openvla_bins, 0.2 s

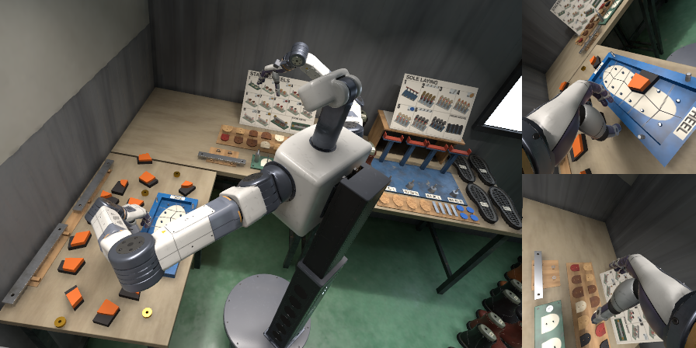R 34 -386 1431, -16 72 68, -70 -57 43, 96, tips 15 -12 123, 21 106 124, 4 106 125, -13 107 122, -28 104 102. L -435 198 1133, -17 71 69, -45 56 -69, 46, tips 15 -16 124, 24 -77 125, 6 -77 125, -10 -41 66, -22 -39 59. Camera 1066, 16 -72 -68

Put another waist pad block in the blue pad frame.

128 128 128 128 128 128 255 128 128 128 128 128 128 128 128 128 128 128 128 128 128 128 117 127 126 133 107 108 123 128 128 128 128 128 128 128 128 128 128 128 128 128 128 128
